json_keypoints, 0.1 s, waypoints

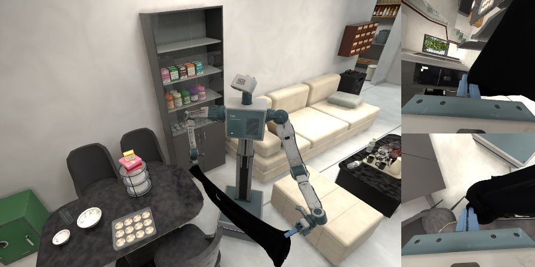R 79 -471 827, -22 -17 -96, 77 57 -28, 2. L 752 306 1066, 56 -78 -28, -34 9 -94, 3. Camera 1448 114 2162, -79 -28 -55, -28 96 -8
{"right": {"points": [105.2, -449.9, 942.6, 70.0, -477.3, 830.6, 87.3, -464.5, 824.3]}, "left": {"points": [684.5, 398.7, 1100.2, 748.4, 306.7, 1055.6, 756.1, 304.6, 1076.9]}}

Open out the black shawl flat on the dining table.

{"right": {"points": [91.0, -410.9, 913.5, 60.9, -429.9, 798.5, 77.7, -419.8, 794.2]}, "left": {"points": [662.2, 453.8, 1085.3, 726.7, 363.6, 1038.3, 734.8, 362.0, 1056.8]}}
